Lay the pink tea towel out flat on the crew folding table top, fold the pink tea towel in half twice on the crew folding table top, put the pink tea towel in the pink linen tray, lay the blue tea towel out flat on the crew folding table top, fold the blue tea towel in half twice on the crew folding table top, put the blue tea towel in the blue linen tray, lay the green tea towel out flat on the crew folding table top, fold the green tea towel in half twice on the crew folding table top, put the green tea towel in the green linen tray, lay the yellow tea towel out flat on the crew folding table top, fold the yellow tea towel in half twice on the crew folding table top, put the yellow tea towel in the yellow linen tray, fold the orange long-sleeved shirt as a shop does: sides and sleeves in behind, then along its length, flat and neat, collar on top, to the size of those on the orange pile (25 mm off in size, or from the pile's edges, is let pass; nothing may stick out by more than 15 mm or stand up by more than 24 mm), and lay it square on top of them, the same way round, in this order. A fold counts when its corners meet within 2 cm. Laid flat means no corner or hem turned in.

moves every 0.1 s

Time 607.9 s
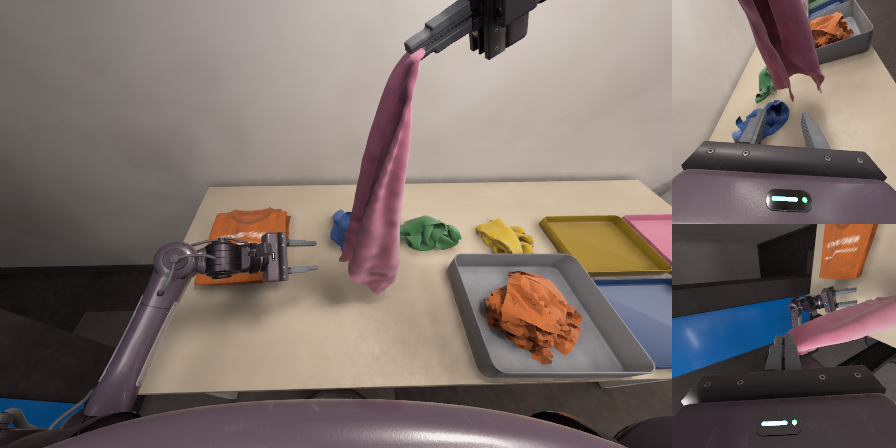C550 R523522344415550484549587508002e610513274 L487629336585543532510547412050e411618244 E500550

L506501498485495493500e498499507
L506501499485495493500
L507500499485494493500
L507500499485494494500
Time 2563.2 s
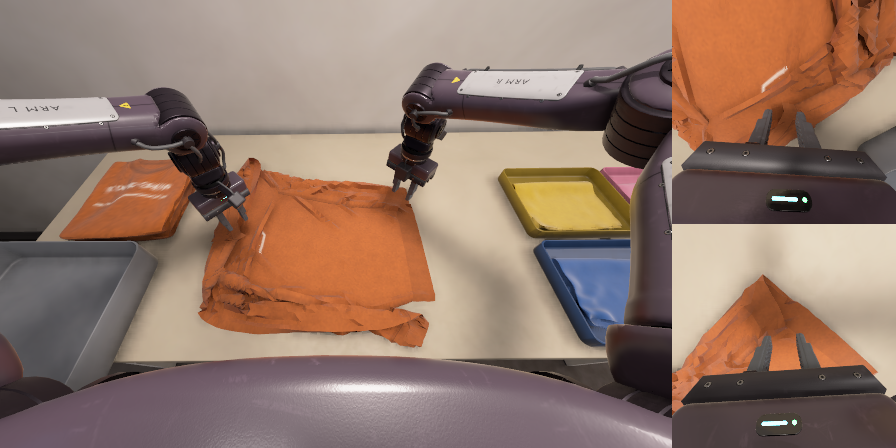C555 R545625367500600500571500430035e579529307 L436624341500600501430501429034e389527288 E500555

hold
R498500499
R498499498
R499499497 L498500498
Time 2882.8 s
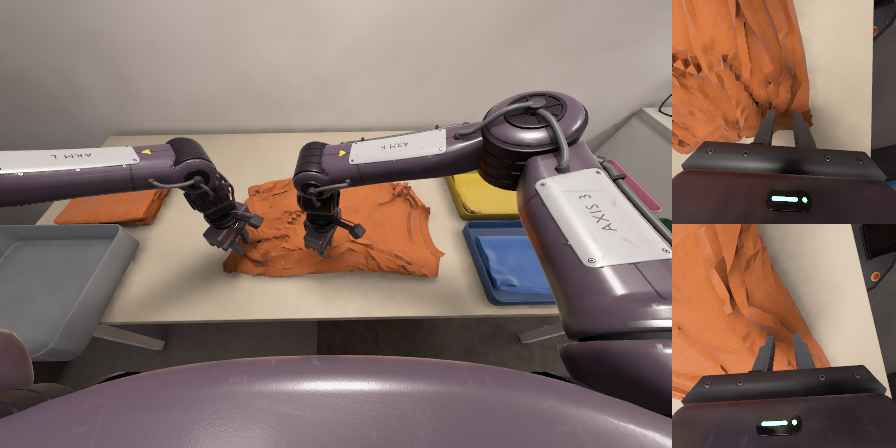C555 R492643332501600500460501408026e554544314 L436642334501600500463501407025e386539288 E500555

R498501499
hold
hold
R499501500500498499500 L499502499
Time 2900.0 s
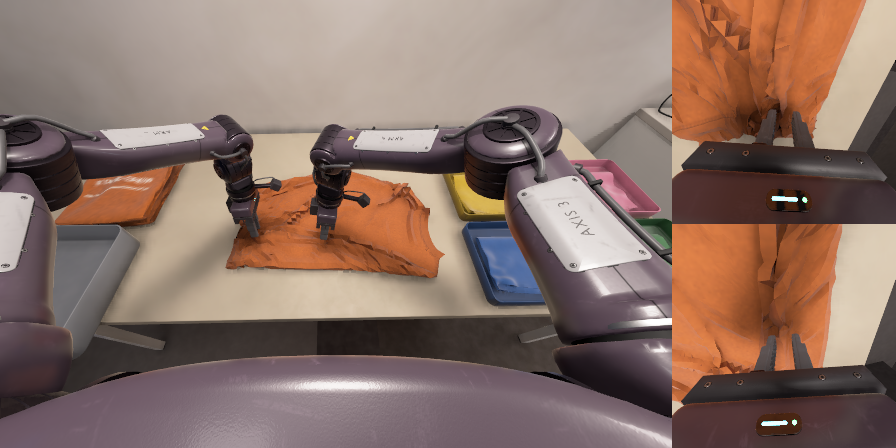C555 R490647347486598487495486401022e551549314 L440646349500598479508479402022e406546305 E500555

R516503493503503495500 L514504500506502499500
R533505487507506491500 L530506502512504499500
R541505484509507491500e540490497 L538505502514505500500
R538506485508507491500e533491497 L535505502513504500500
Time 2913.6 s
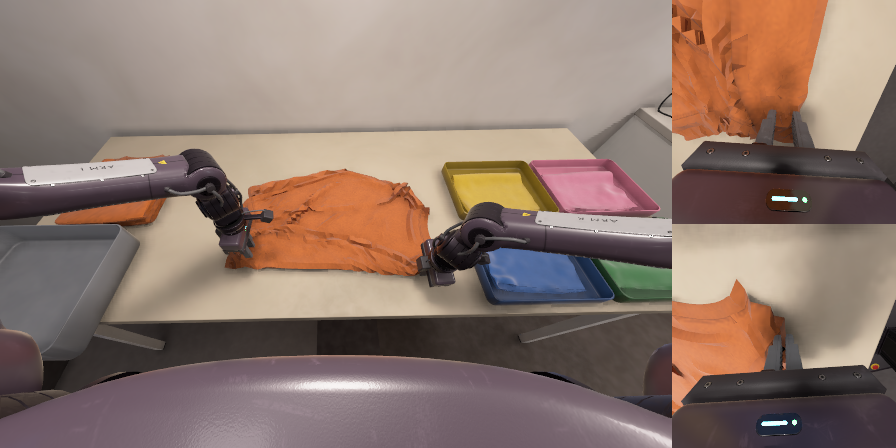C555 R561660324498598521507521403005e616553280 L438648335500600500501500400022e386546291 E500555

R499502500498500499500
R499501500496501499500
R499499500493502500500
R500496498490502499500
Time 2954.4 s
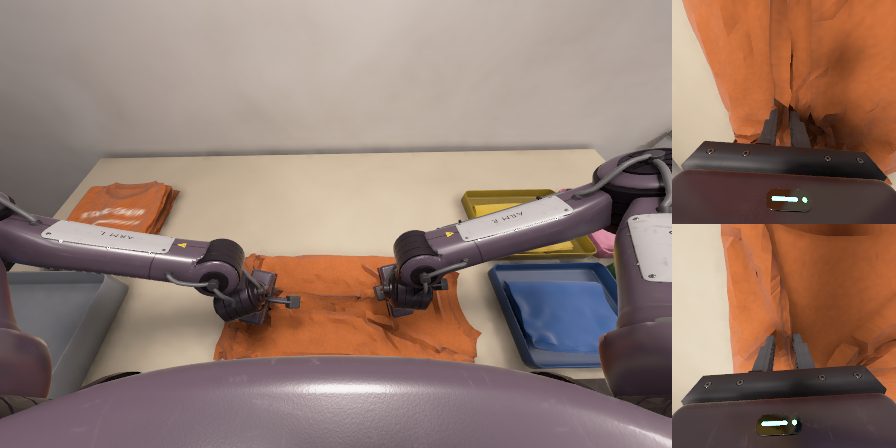C555 R532657310500594534521533408026e593554302 L456656306499594534480534408024e386556290 E500555

hold
hold
hold
R498495497 L498497497
R498489495 L497491495
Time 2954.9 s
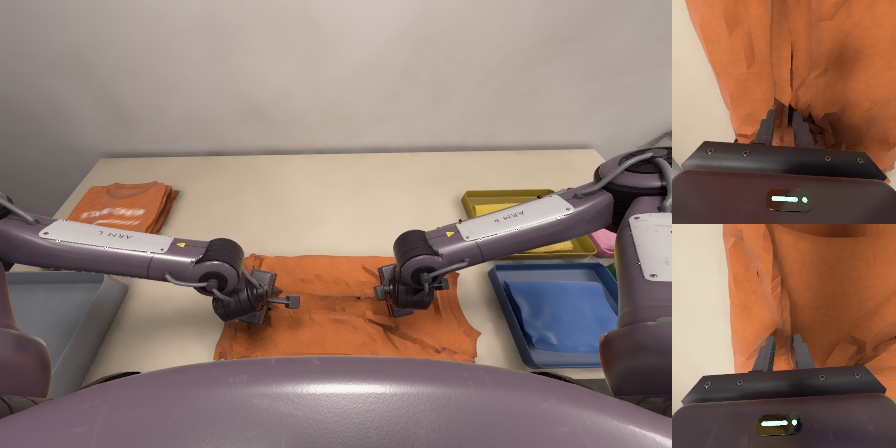C555 R532656309500594534521533408026e593554302 L456655305499594534480534408024e386556290 E500555

R499479492 L496482493
R501472492 L495475493499500499500
R506474499498502500500 L491475500498499499500
R513480509495503500500e531479476 L485481510496497500500
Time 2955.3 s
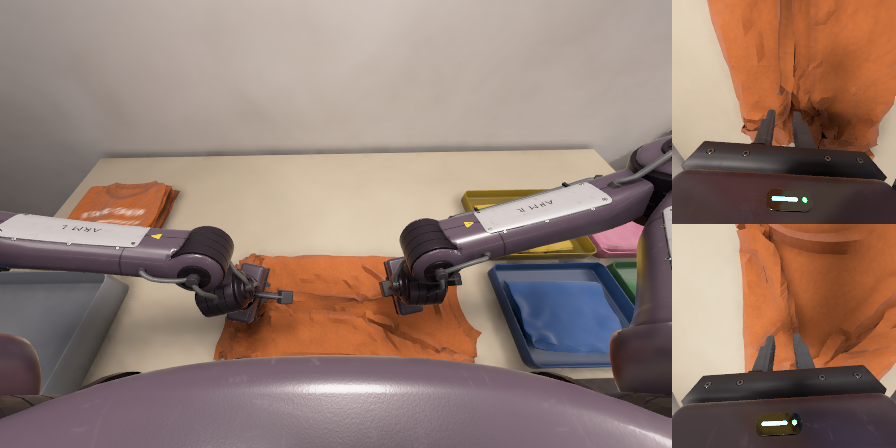C555 R535644308500595532519531407026e596548301 L454644305500595533481532407024e383551287 E500555

R520487519493503500500 L479488520494496499500
R525492525493504501500 L476493527492496499500
R527494527493505501500 L475494529492496499500
R528493527492505501500 L476494529492496499500
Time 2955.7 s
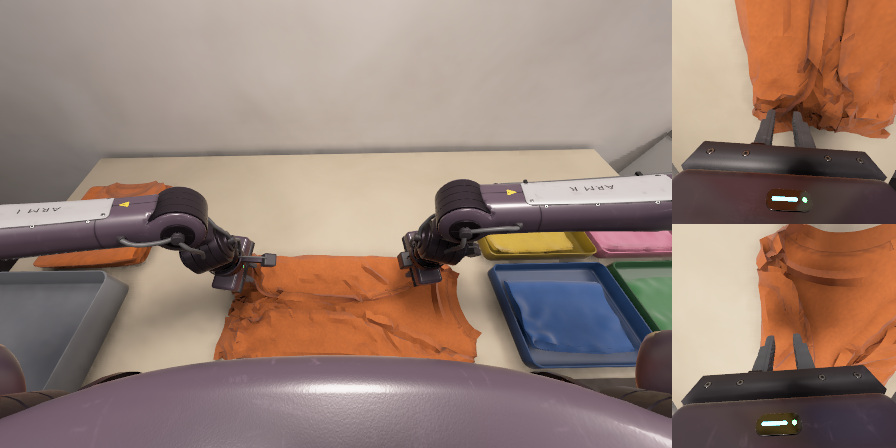C555 R546640319501598521513521403026e607543291 L444640316499598521488521403024e377547279 E500555

R528494527492504501500 L476495530492496499500e505490507
R527496529493504501500 L477497530493496499500e509490512
R526500529493505500500e506497492 L480501530493495499500
R527502528492505500500 L483503530493495499500
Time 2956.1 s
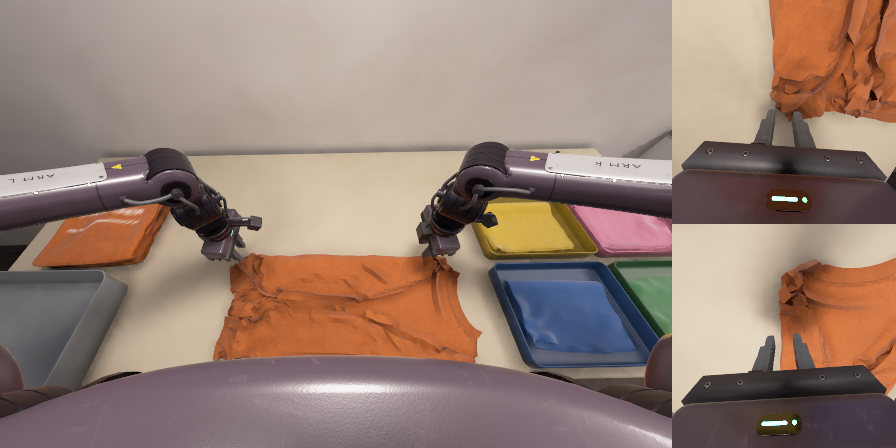C555 R559638332500600510506510401026e611541286 L435638330500600510495510401024e378544280 E500555

R526502527493505500500 L485504529493496500500
R525503523494504500500 L486505525493496500500
R518502517495503500500 L490504518495497500500
R510501509 L493503511498498500500
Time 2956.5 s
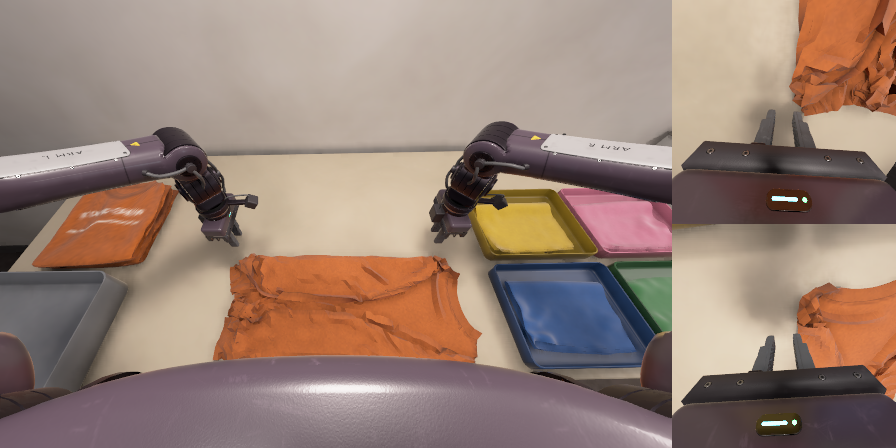C555 R568640341500600500501500400026e609541288 L430640339500600500500500400024e383543286 E500555

R504500503499501499500 L496501505
hold
L499501499500500500500
R499501500
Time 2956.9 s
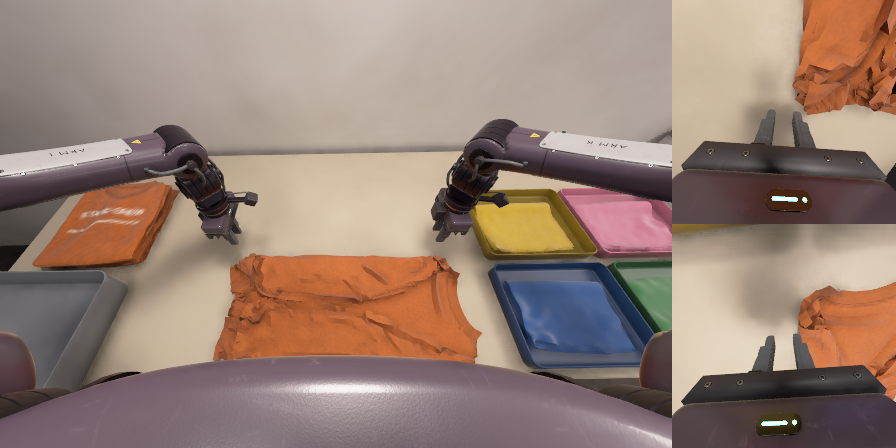C555 R569639342501600500500500400026e608541289 L430640340500600500500500400024e384544288 E500555

R499502498 L499502498
R504508486 L502509488
R509515472 L505516476500500500505
R512519465 L507519470
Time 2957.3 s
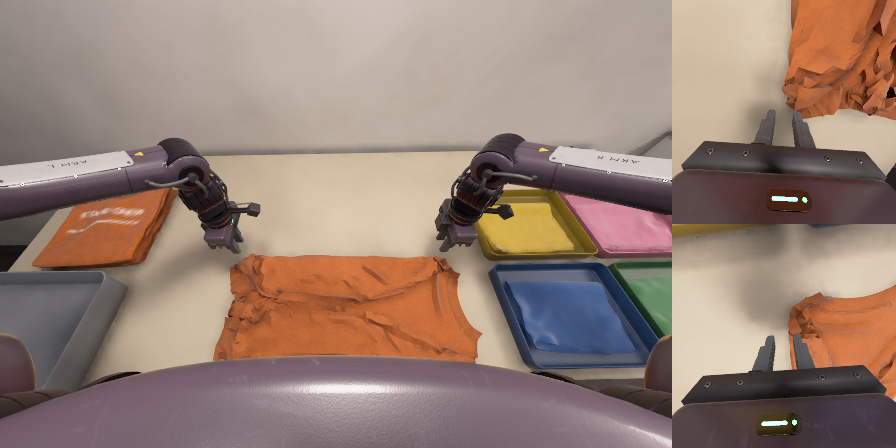C555 R572643336501600500500500400026e612542285 L431643335500600500500500400024e383545286 E500555

R512519468e518507475 L507518471
R507519481e510505486 L503520482e503505504
R501518495e503505497 L499521494500500499497
R499519501 L499520501
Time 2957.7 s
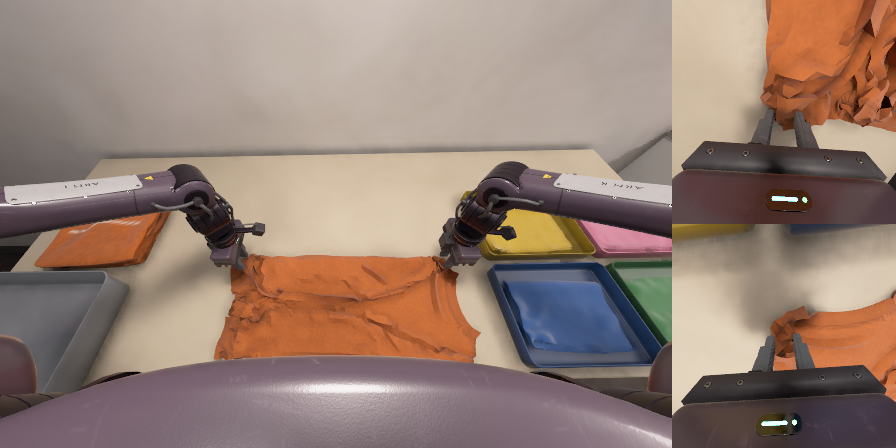C555 R575653328501600500500500400026e615546281 L433654328500600500500500400029e381549285 E500555

R499519500 L499519500
R499517499e503514496 L499518499500500500507e505503507
R499516498 L499516499e508508509
R499510498 L499510500
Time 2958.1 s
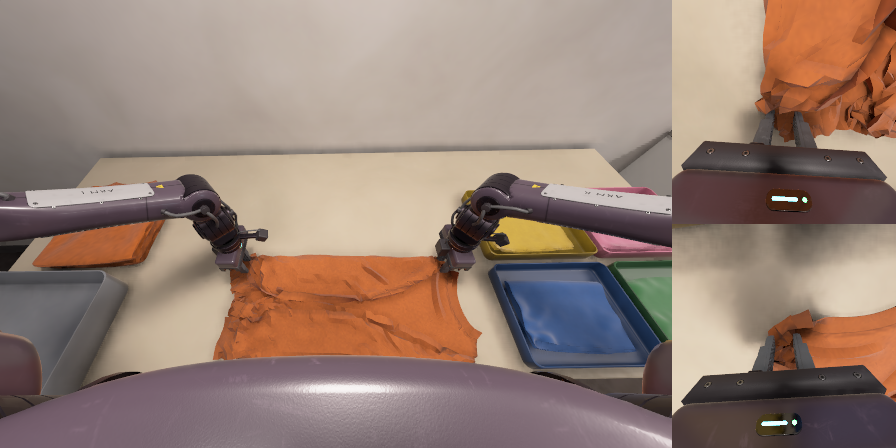C555 R575659328501600500500500400026e615550282 L433659328500600500500500400026e383551287 E500555

R499501500 L499503499
R498489500 L499492499500500500497
R498478500 L499481500501500500490
R499473499 L500475500501500500490
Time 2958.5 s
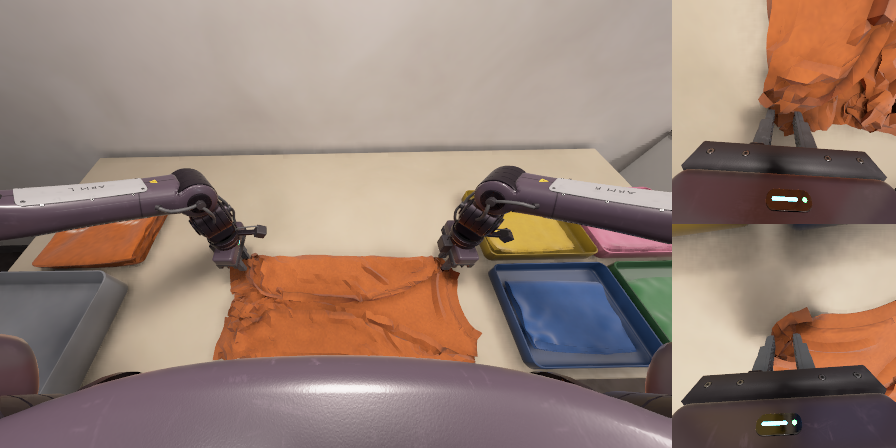C555 R575653328501600500500500400026e616548281 L433653328500600501500501400026e382550286 E500555

R497475498 L502476498
R488485496 L510485496500500500515
R477496494 L518496494499500500510
R473501493e495497508 L522501492
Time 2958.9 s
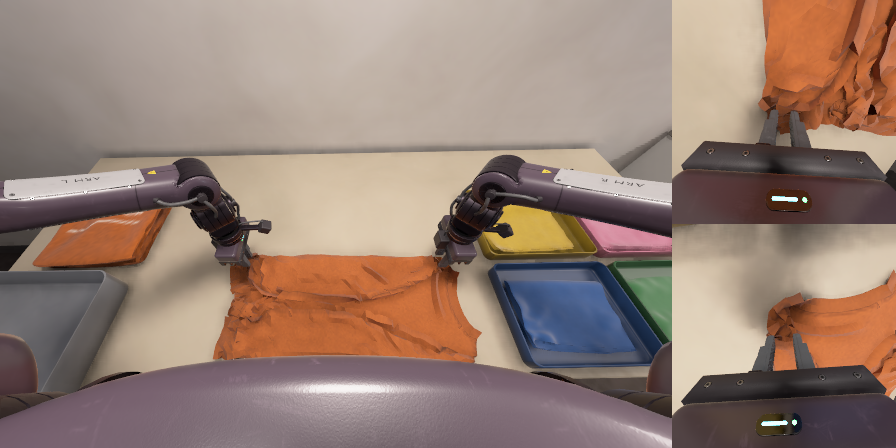C555 R569648327501600500500500400026e615547281 L439648326500600500500500400016e382548287 E500555

R476503493 L521503492
R485509495 L512509494
R494515497 L503516497
R499517499 L499518500
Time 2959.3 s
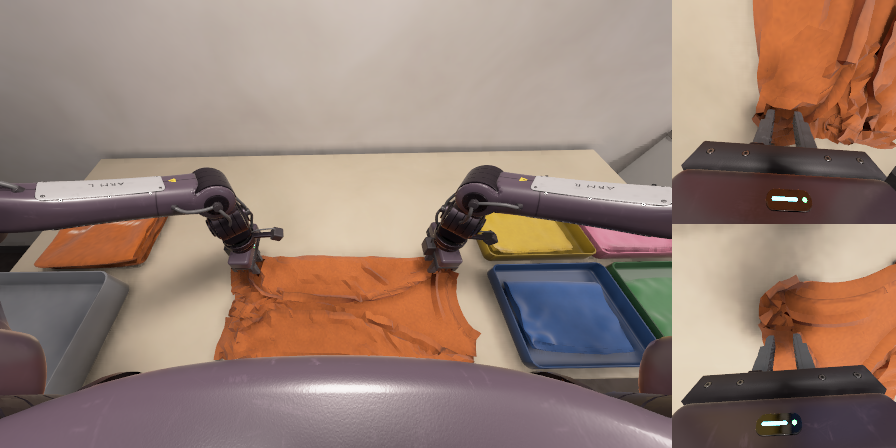C555 R564653325501600500500500400026e612548285 L444653325500600500500500400026e386550290 E500555

R499518499 L498518500
R499519500 L499518499
R499517500 L499517499
R499511499 L499511499
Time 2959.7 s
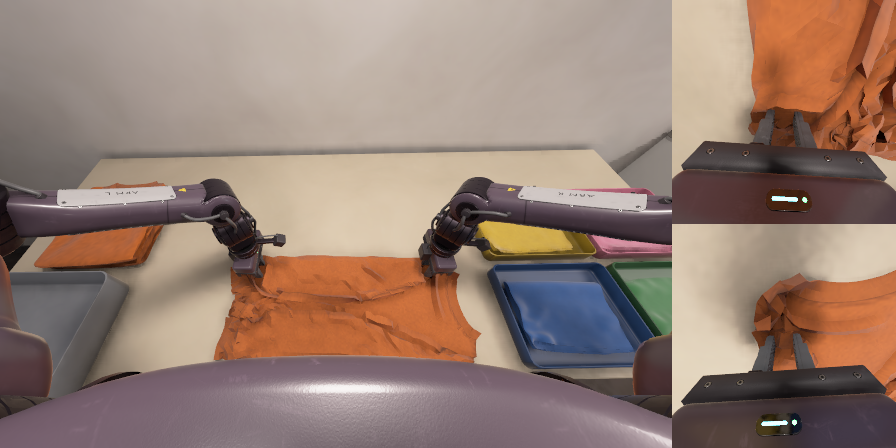C555 R564660325501600500500500400026e611552287 L444660325500600500500500400026e387554291 E500555

R499502498 L499503499501500500497
R499491498 L499492499500500500496
R499481499 L499482499500500500509
R499474500 L498475499500500500490e500485502
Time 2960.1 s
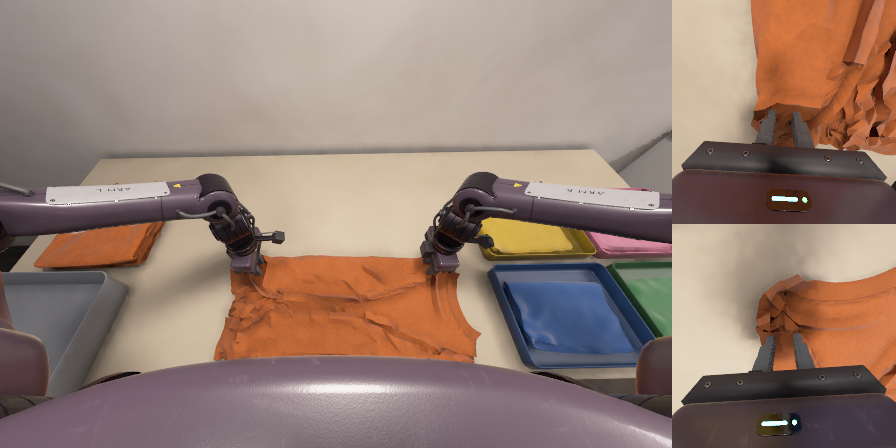C555 R564656325501600500500500400026e612550286 L444656325500600501500501400022e386552290 E500555

R498475499e507488490 L497475495500500500504e499485501
R488485496 L494485482e495491495
R478495494 L490495468
R473500493 L487501461
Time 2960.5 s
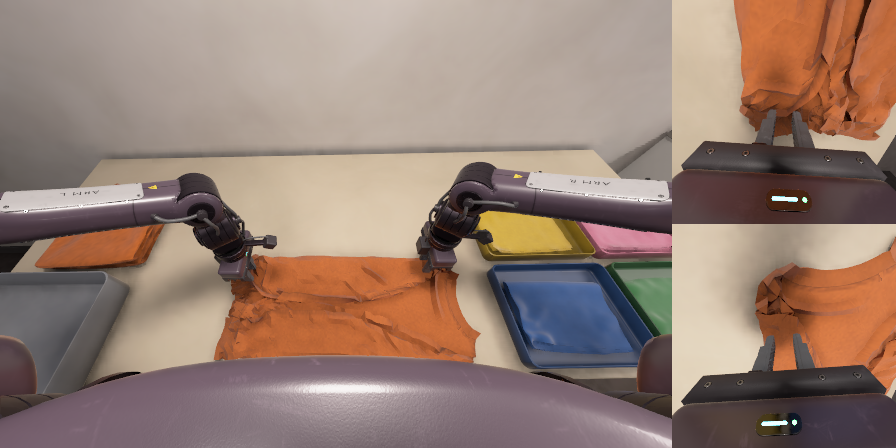C555 R559650324500600500500500400026e610547287 L442649318500600501500501400022e381549285 E500555

R473500493 L487502460
R474500493 L487501460
R477501493 L488503462
R486508495 L493510477
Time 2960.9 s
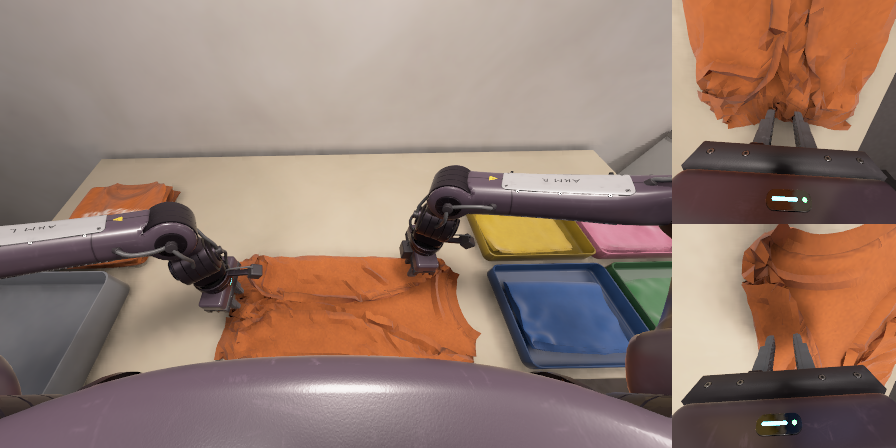C555 R548650321501600500500500400026e606549293 L437650299500600501500501400026e374551273 E500555

R494516498 L498516492
R499519500 L500519499
R500519500 L500520499e509504517
R499518498e504506497 L499520498e508503516
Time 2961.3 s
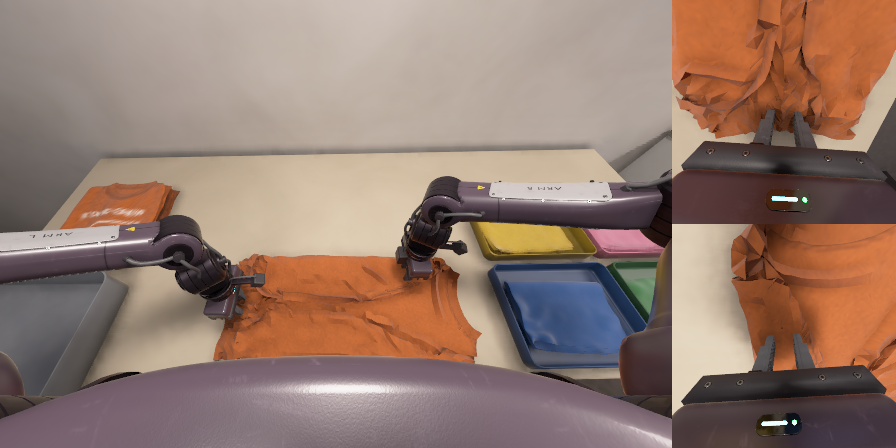C555 R548657321501600500500500400026e604551294 L437656298499600500500500400026e374551274 E500555

R499516498 L498517499
R499509500 L499510499
R499502499 L498503499
R499491499 L498493499
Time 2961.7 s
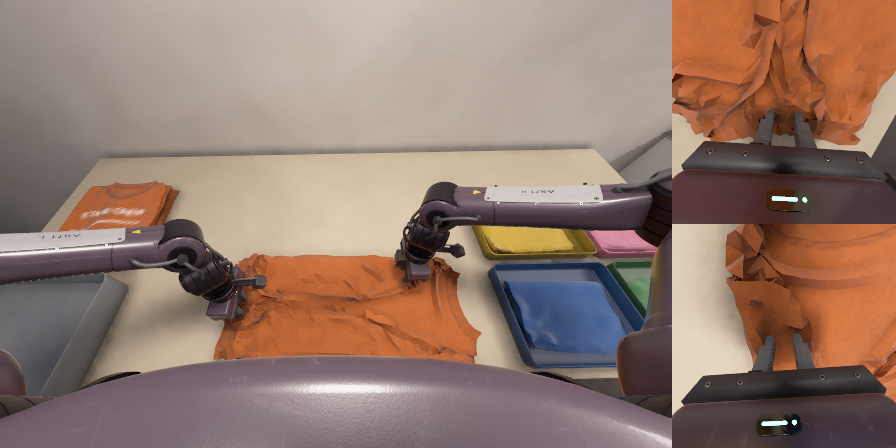C555 R548659321501600500500500400026e603553295 L437658299500600500500500400026e375553275 E500555

R499480499 L498482499
R499474499 L498475500
R499474499 L497475500
R498484499 L497485499
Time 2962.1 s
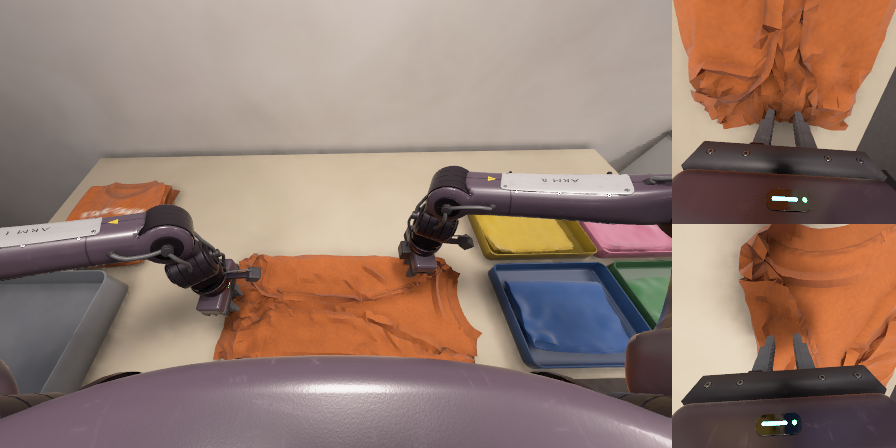C555 R548648321500600500500500400026e605548294 L437648299500600501500501400026e373550272 E500555

hold
hold
hold
hold
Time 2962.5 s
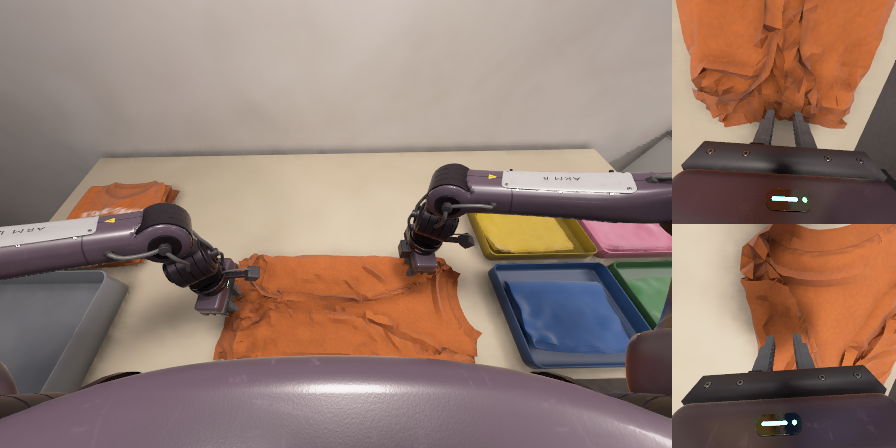C555 R548648321501600500500500400026e605548293 L436648299500600500500500400026e373549271 E500555

L499501499
hold
L500501500
hold
hold
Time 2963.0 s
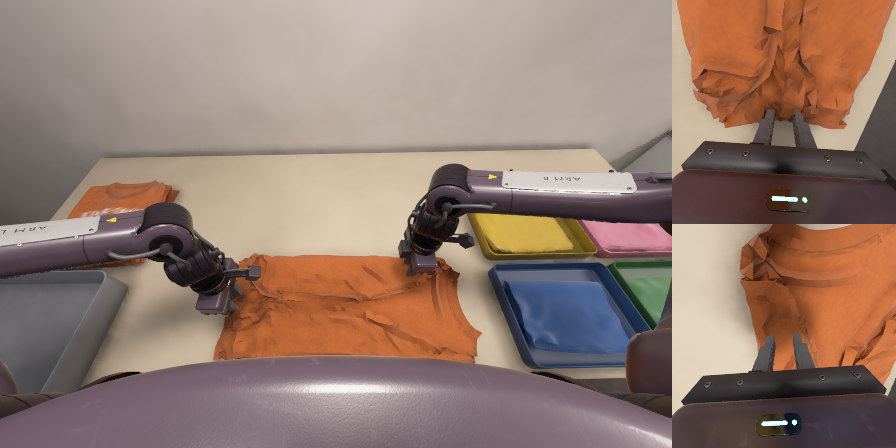C555 R548648321501600500500500400026e605548293 L437648299499600500500500400026e373549272 E500555

R499500499
hold
R489500499 L508501503
R470501500 L526503511
R456502500e475501522 L539504518e538498557
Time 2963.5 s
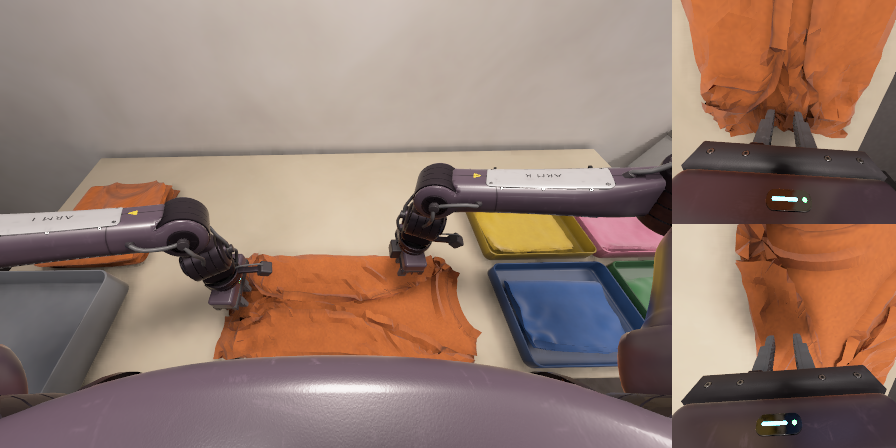C555 R542648321501600500500500400026e601549298 L442648302499600501500501400026e377550279 E500555

R453502500e471501521 L543503519e544498556
R464505499e479503514 L533505514
R483511498 L515512504
R495515499 L503516499
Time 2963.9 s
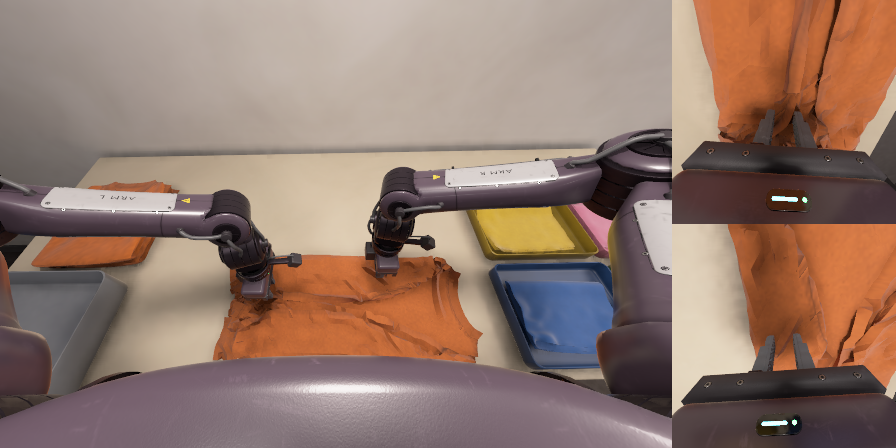C555 R528651321501600500500500400026e589550305 L456651307499600500500500400026e389550293 E500555

R499517499 L499518498
R499519499 L498519499
R500519500 L498519500
R500514500 L498515499
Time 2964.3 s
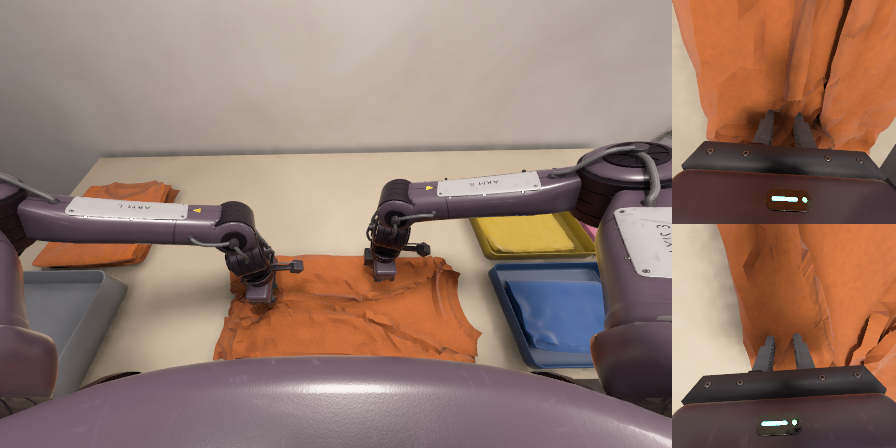C555 R528658321501600500500500400026e588554305 L456658307499600500500500400026e390555294 E500555

R499507499 L498508499
R499496499 L499496499
R499485499 L500484499e505488506
R499477499 L500476500e504485505
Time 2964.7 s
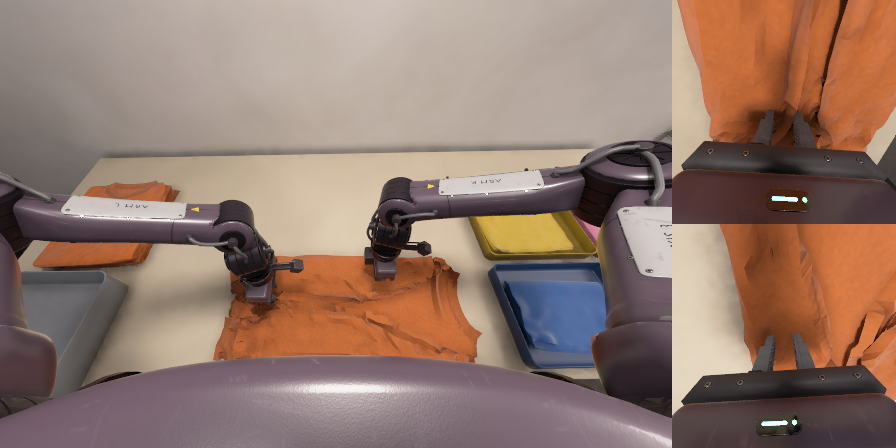C555 R528656321501600500500500400026e588554305 L456655307500600501500501400026e390555294 E500555

R499474499 L499474500e504484505
R499480491 L502481506
R497491478 L510492521
R497500468 L515499531
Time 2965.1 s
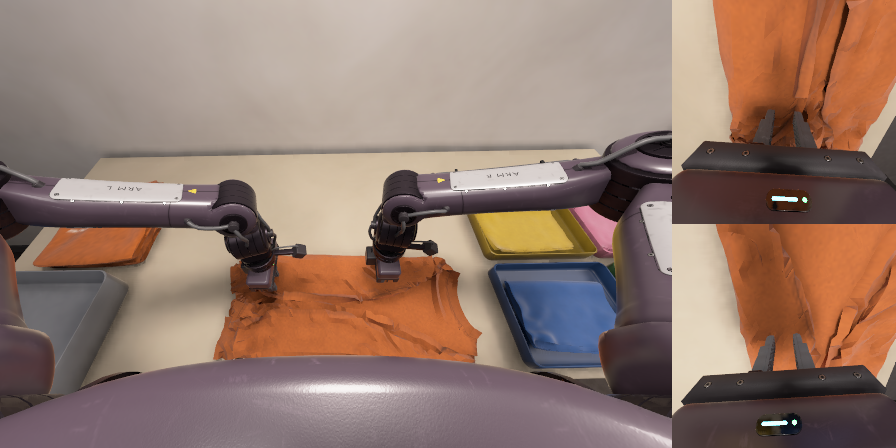C555 R527648315500600500500500400026e591550304 L460648313500600501500501400026e391549296 E500555

R496502466 L516501534
R496505473 L512505526
R497511486e507503496 L505513511
R498517496e506505496 L500518502
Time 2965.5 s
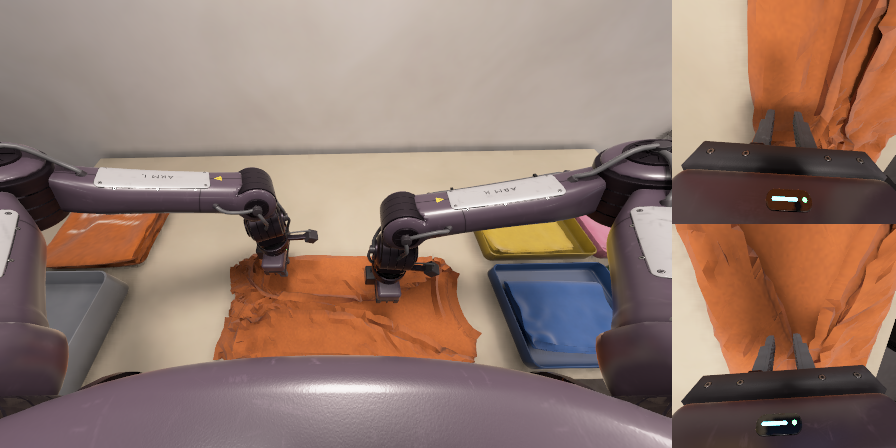C555 R526652306501600500500500400026e590553304 L464652322499600500500500400026e398551301 E500555

R498518499e507507496 L499518500
R500518499e508508495 L499519499
R500518499e508507495 L499518499
R500514499 L499514499
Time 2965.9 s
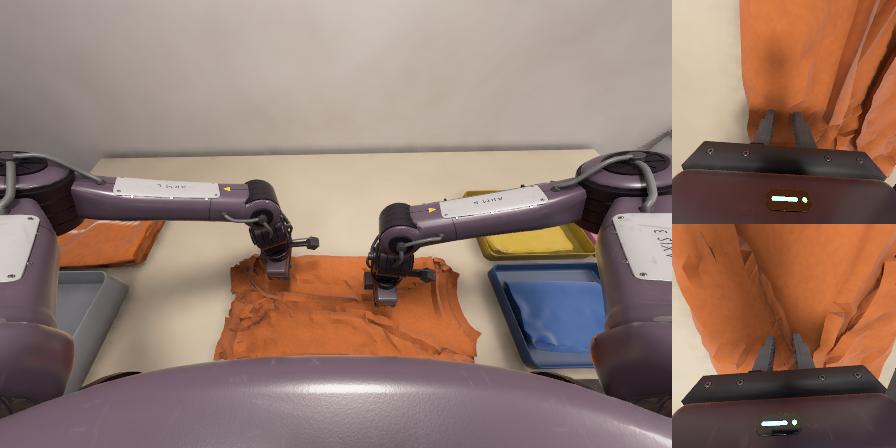C555 R527659306501600500500500400026e589557304 L464659322499600500500500400026e400555302 E500555

hold
R498496499 L498498499
R498485500 L498488500
R498477500 L498479501
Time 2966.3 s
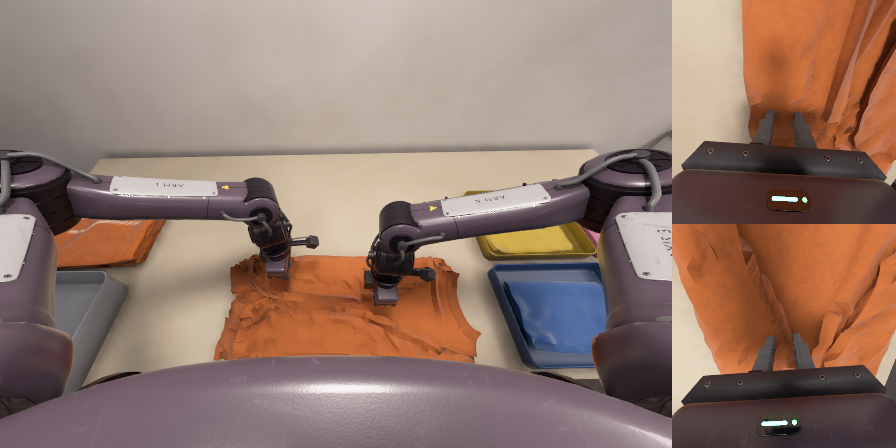C555 R527657306500600500500500400026e589556304 L464657322499600501500501400026e400554301 E500555

R498473498 L499475500
R498479499 L508480497
R499491499 L525492496e527495517
Re509496495 L538500496e542500523
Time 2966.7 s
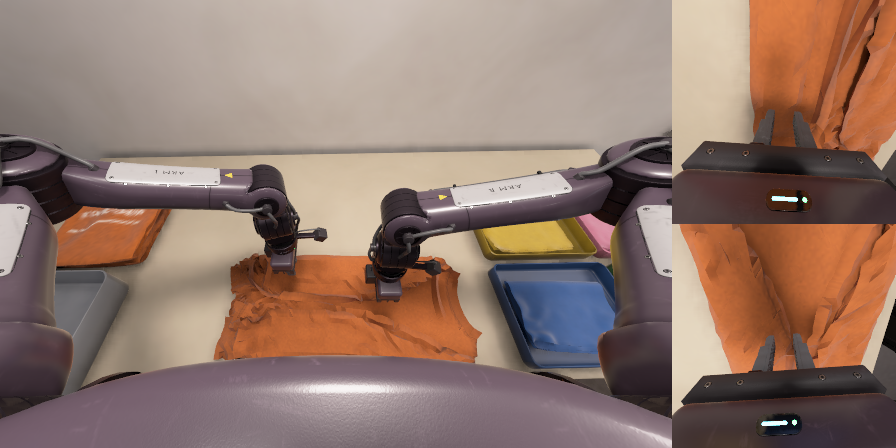C555 R527648306501600500500500400026e591551304 L472649322500600501500501400026e402550304 E500555

L542502495e546503522
L532505494
L513511496
L501516498
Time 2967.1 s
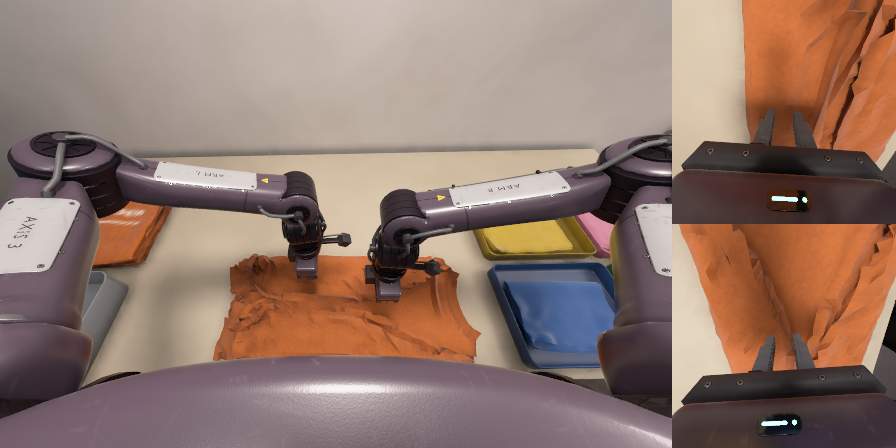C555 R526649305500600500500500400026e590551304 L482651320499600500500500400026e413553309 E500555

L498518500
L500518500
L500518499
L499515498
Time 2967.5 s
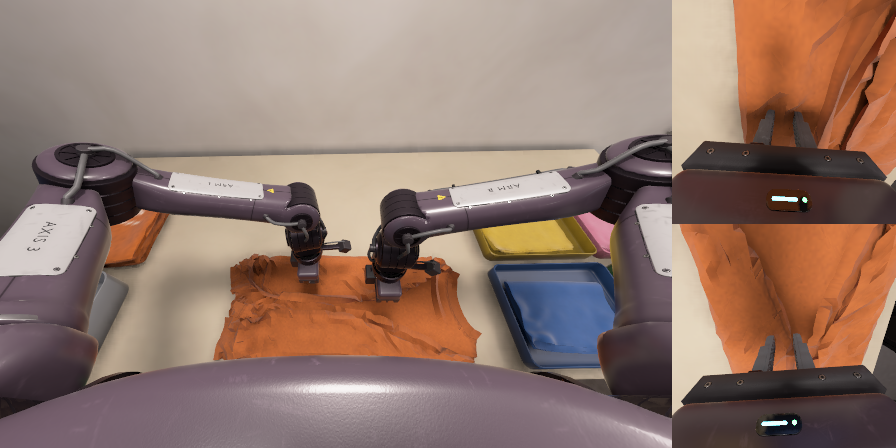C555 R526649306501600500500500400026e590551304 L482660320499600500500500400026e415558309 E500555

hold
L498499499
L498488499
L499478499
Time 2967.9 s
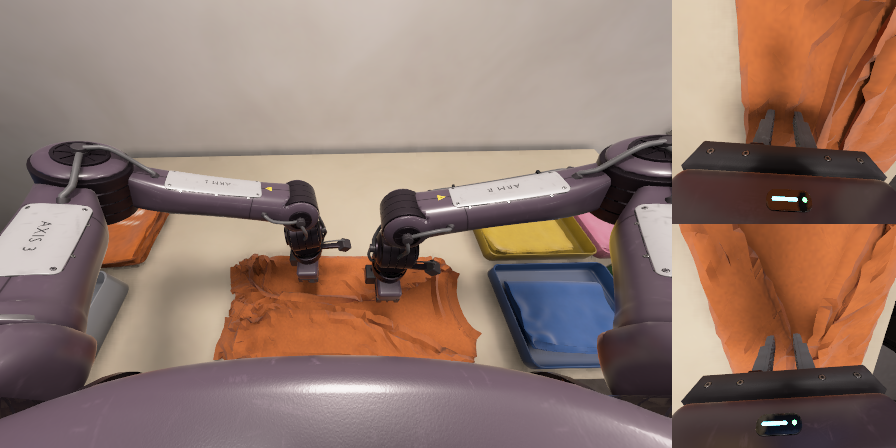C555 R526649306501600500500500400026e590551304 L482657320500600501500501400026e415557309 E500555

L499473499
L498479499e505485503
L498491499
hold
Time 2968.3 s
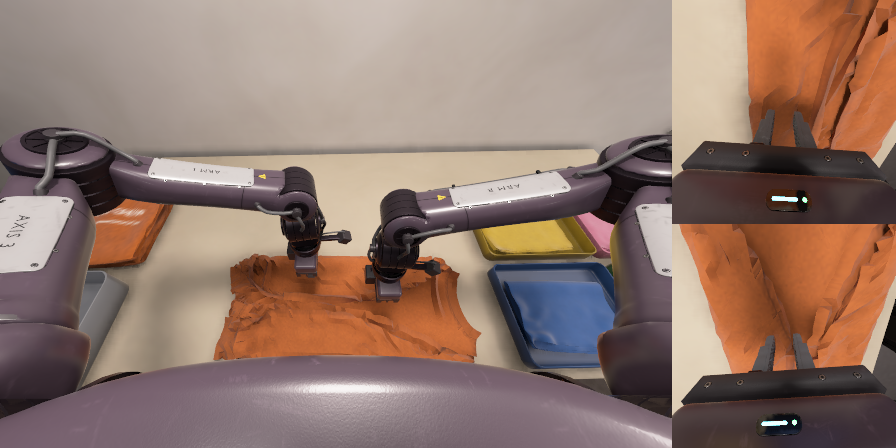C555 R526649306501600500500500400026e590551304 L482649320500600501500501400026e413552309 E500555

hold
hold
B499498502
B496493509
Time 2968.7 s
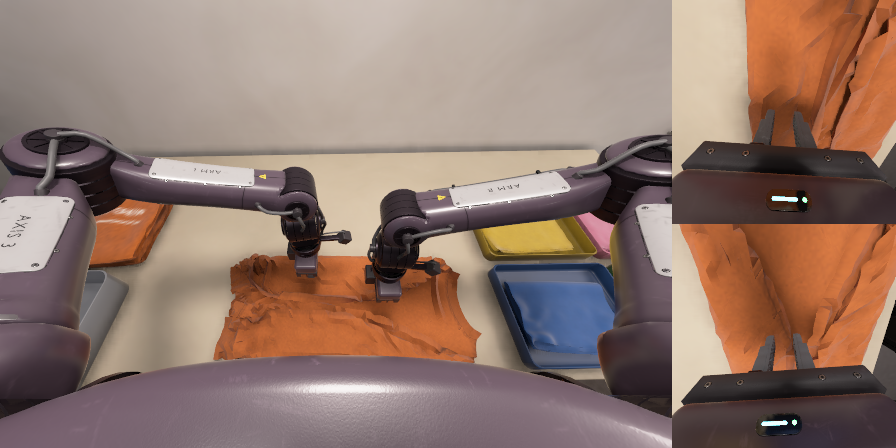C555 R527649305501600500500500400026e591551304 L483649320500600500500500400026e414552309 E500555

B492485518
B489477527
B485469535
B482463543
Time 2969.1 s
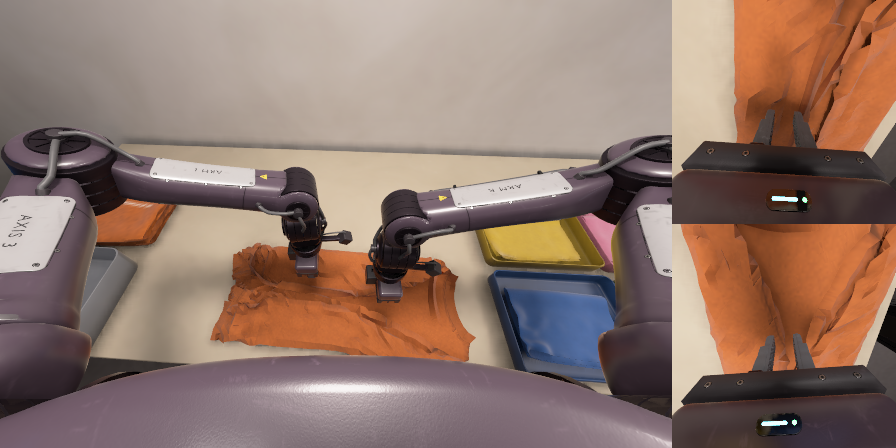C555 R527649305501600500500500400026e591551303 L483649320500600500500500400026e414552311 E500555

B479456551
B477451558
B474446564
B473442568
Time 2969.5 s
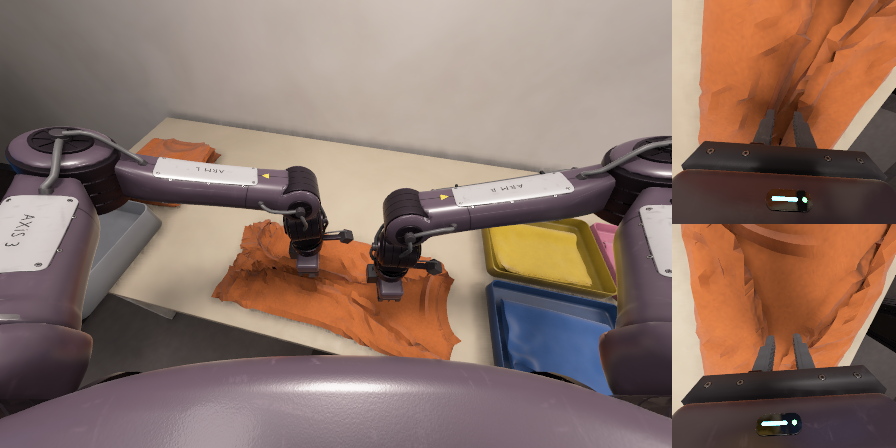C555 R529648307501600500500500400026e594551305 L485649321500600501500501400026e417552315 E500555

B473440570
L502500501500500500500 B473438572
B472436573
B472437573
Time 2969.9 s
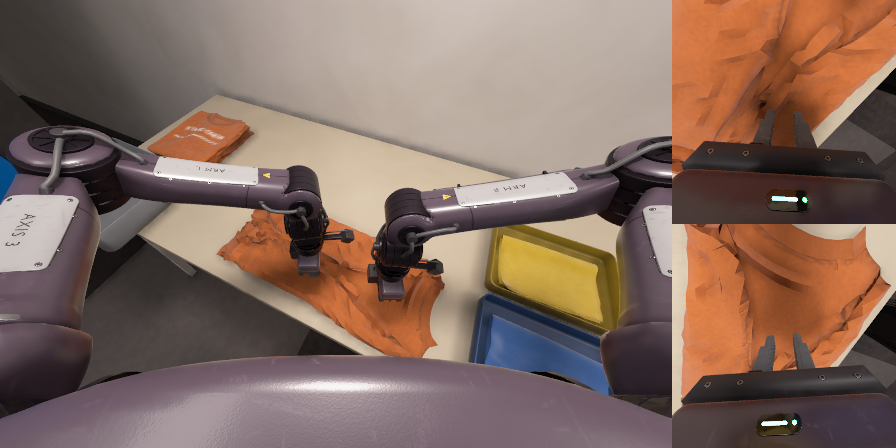C555 R528649306500600500500500400026e591550303 L484648321500600500500500400026e414551314 E500555

B472439572
B473442568
B474445564
R499500500 B476450559
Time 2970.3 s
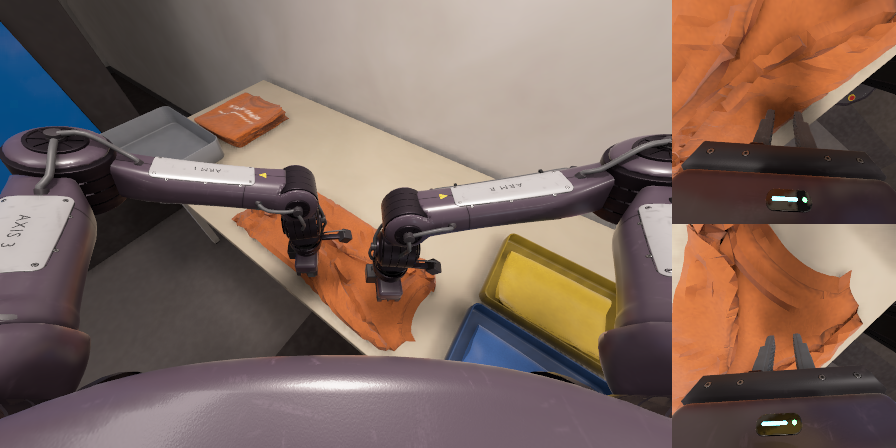C555 R528648307501600500500500400026e592550306 L484648322500600501500501400026e415551315 E500555

B479455553
B482460545
B485467538
B488475530
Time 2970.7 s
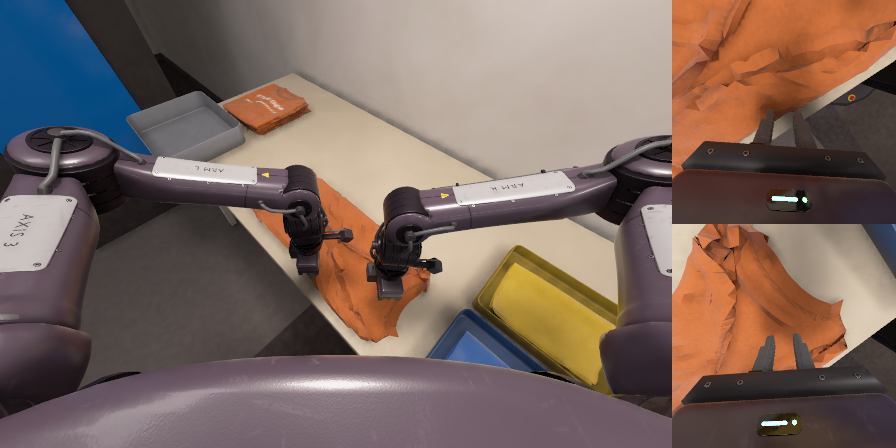C555 R528648307500600500500500400026e592550305 L484648322500600501500501400026e415551311 E500555

B491483521
B495491512
hold
hold
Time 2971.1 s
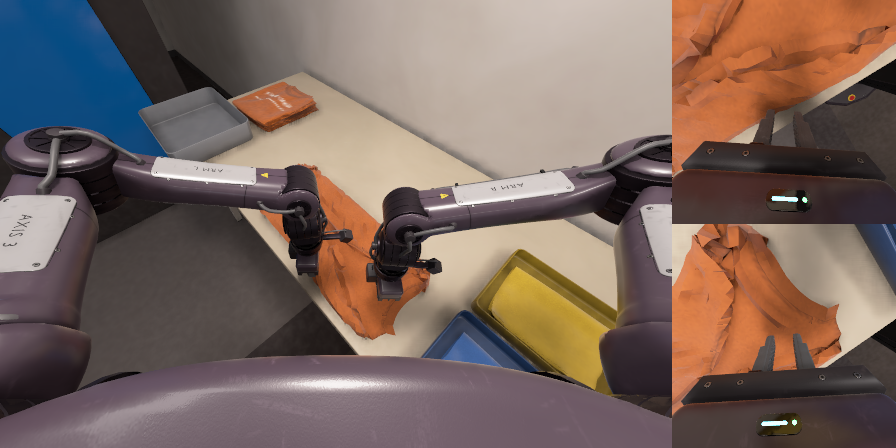C555 R528648307501600500500500400026e593550305 L484648322500600501500501400026e416551311 E500555

hold
hold
hold
B497498500
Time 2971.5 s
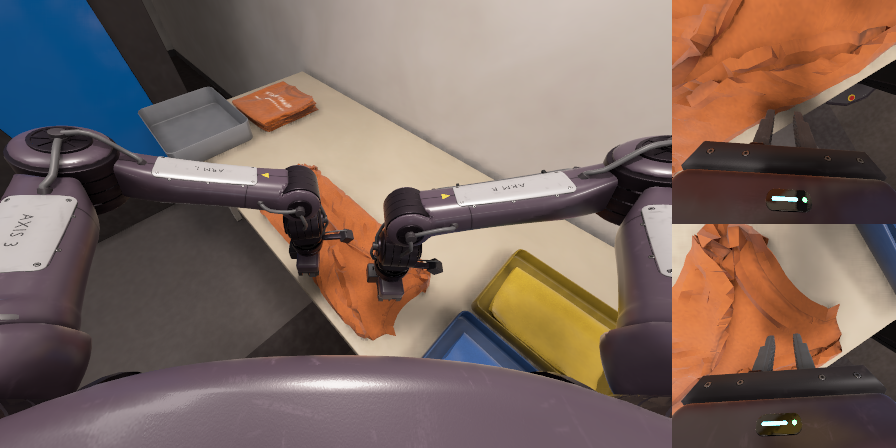C555 R528648307501600500500500400026e593550305 L484648321500600501500501400026e416551311 E500555

B489491499
B480482499
B476479499
B482484499
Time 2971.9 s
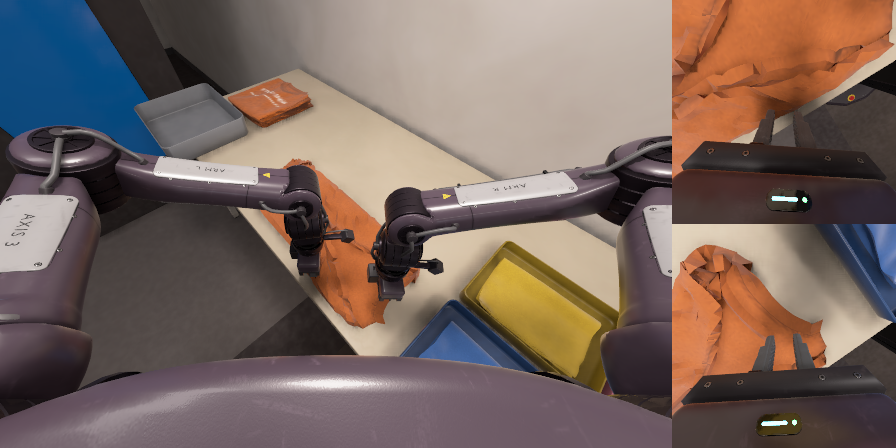C555 R529648306501600500500500400026e593550305 L485648321500600500500500400026e416551311 E500555

hold
hold
hold
hold
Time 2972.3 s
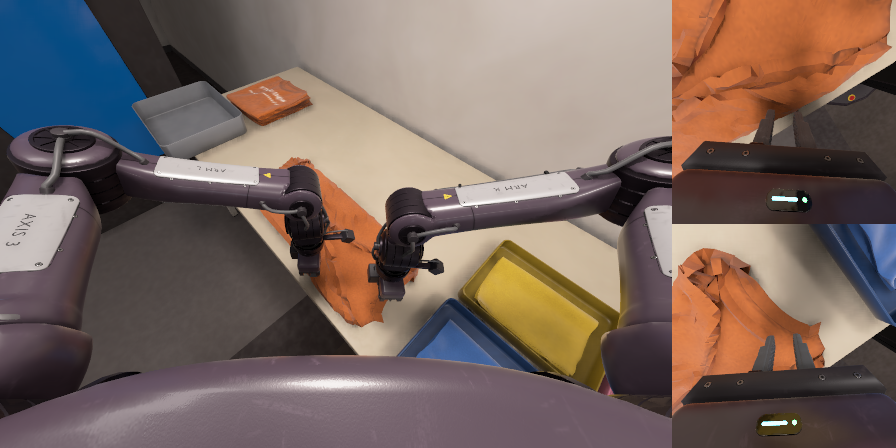C555 R530648306501600500500500400026e596550302 L485649320500600500500500400026e419551308 E500555

hold
hold
hold
hold
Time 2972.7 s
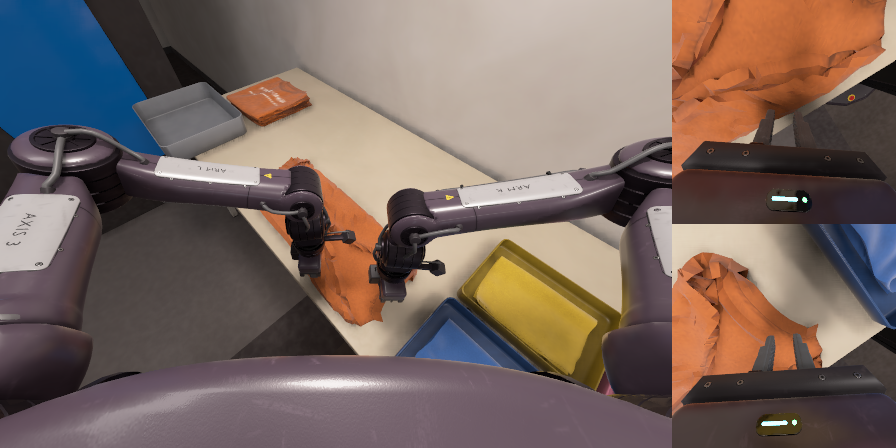C555 R530648306501600500500500400026e596550303 L486648320500600501500501400026e419551309 E500555

hold
hold
R502499501501499500500 L502498496501499500500
R506498503502497499504 L505497493501496500505
